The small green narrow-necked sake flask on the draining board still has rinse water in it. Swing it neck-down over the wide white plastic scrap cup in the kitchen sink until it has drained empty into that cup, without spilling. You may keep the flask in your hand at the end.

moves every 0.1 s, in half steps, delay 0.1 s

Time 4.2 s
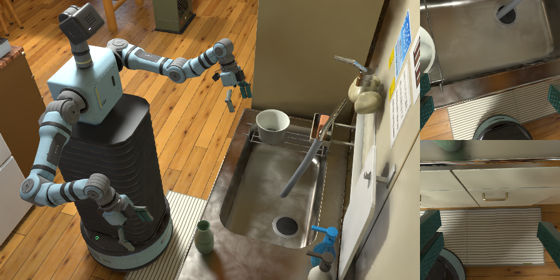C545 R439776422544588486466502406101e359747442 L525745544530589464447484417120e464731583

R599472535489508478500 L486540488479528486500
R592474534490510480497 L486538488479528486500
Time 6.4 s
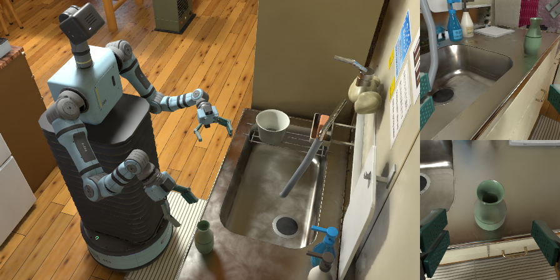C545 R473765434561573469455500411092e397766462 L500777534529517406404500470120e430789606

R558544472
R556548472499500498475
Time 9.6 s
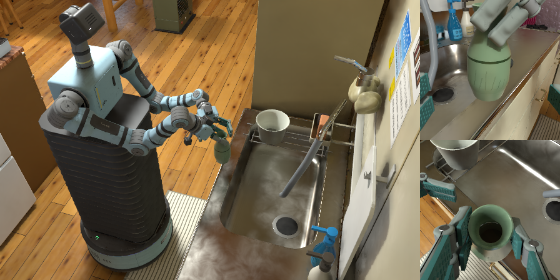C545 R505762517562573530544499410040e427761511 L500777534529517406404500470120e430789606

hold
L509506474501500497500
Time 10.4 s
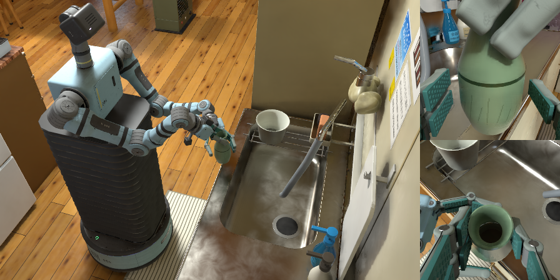C545 R505762517562573530544500410040e427761511 L507781517528516406404502472086e435783592

L500500494502498499460
L498500501500500500460
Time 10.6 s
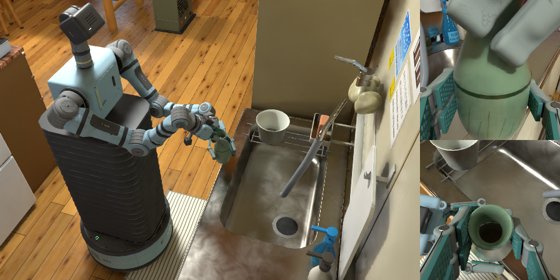C545 R505762517562573530544499410040e427761511 L507782515529517406404503471066e435782590

L500500500500500500490
L500500500500500500490
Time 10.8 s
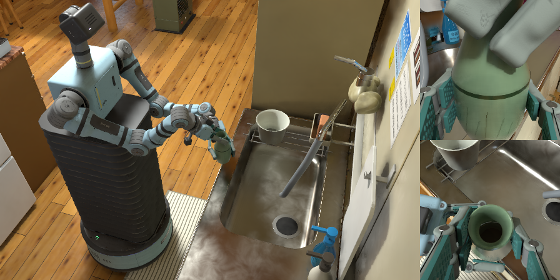C545 R505762517562573530544499410040e427762511 L507782515529517406404503471066e435782590

L500500500500500500490
hold
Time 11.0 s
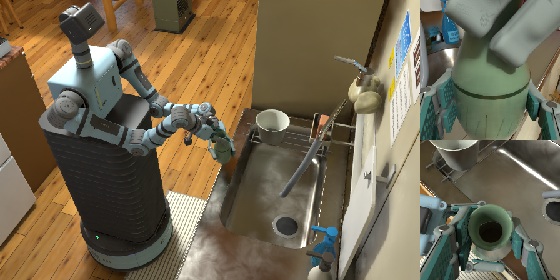C545 R505762517562573530544499410040e427761511 L507782515529517406404503471066e435782590

hold
hold
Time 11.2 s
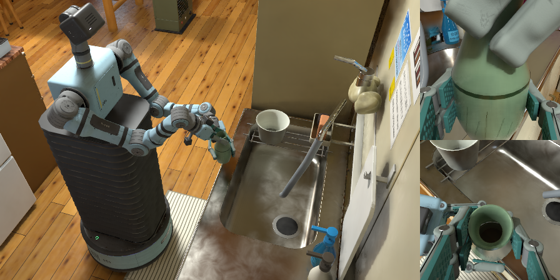C545 R505762517562573530544499410040e427762511 L507782515529517406404503471066e435782590

hold
R498498501501500502538
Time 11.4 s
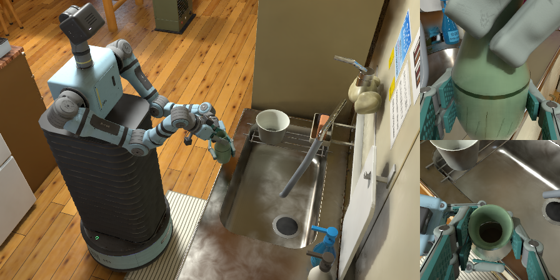C545 R505762517562573530544499410040e427762511 L507782515529517406404503471066e435782590

hold
hold
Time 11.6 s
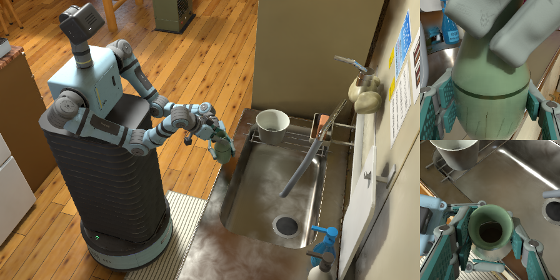C545 R505762517562573530544500410040e427761511 L507782515529517406404503472066e435782590

hold
L497496499
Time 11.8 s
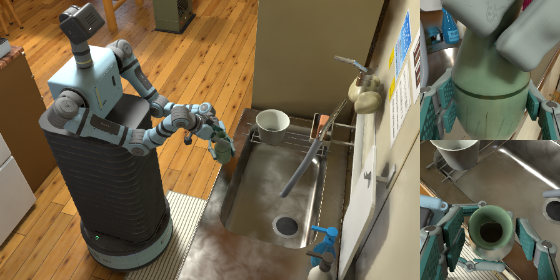C545 R505762517561573530544500410068e427761511 L507782515529517406404503471066e435782590

hold
R488502495 L504498505500496500500
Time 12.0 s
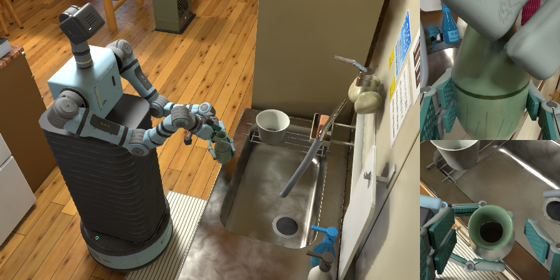C545 R505762517561573530544500410078e427761511 L507782515529517406404503471066e435782590

R469502482 L515498514500492500500
R450502465501498497500 L526494523499488504500
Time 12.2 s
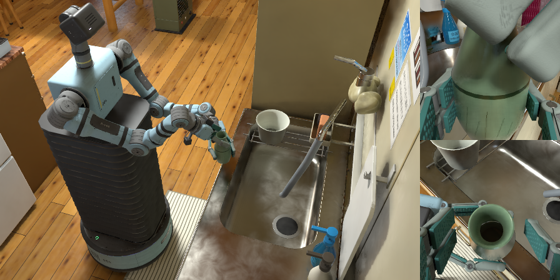C545 R504762517561573530544500410078e427762511 L508782515530517406404503470066e435782590

R438508448500492500500 L534490529497484509500
R441512437501482502522 L540488534495480516500
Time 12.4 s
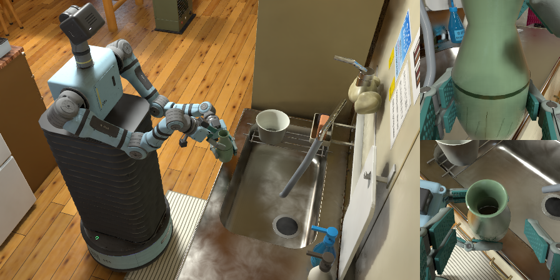C545 R499762513562572530544500410078e425765508 L510781518533517407406501467066e436782591

R457516434501470502500 L545484538490478522500
R471518434501466502540 L551480543487476525500
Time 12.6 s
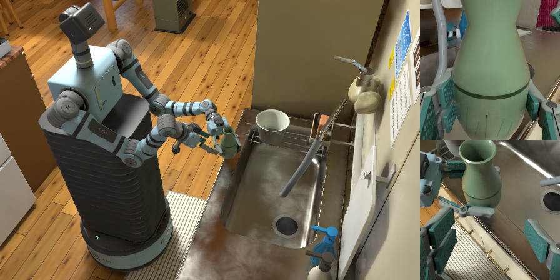C545 R493763507561572533549499413079e421768500 L515780521538517409408495461065e437782593

R485518438501468502530 L553478544485476526500
R494516445500474500500 L556476546485474528500
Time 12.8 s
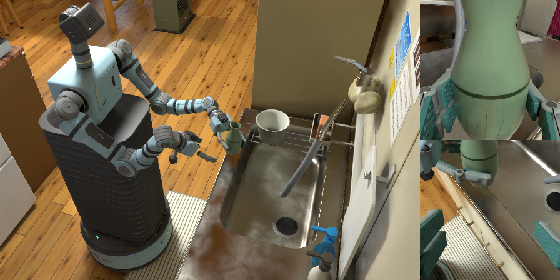C545 R489765500555573541559500420107e419768489 L520778526544517412413485454065e439781596

R499512454500486500500 L556476547485474526500
R501508468500496500500 L556476547484476524500
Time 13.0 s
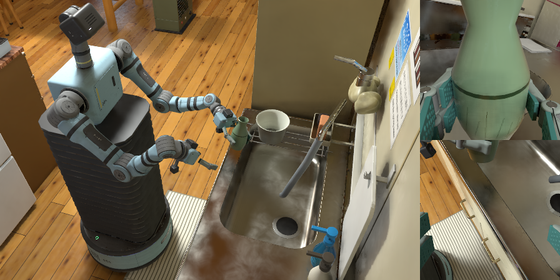C545 R489767494551573547568500426120e417765482 L526776530550517415419473447065e441780598

L556478547482476524500
R499500498497500499500 L557478549482474524500
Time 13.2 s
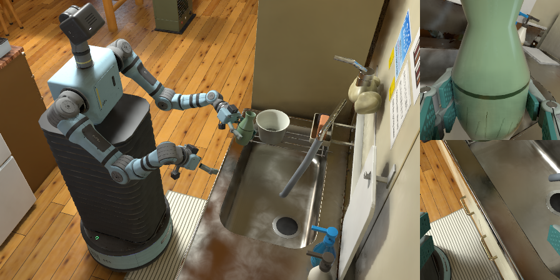C545 R489768490549572548569501428120e416764479 L532774535555517418427463443065e444778600

L555482550482474522500
L552488547480474523500
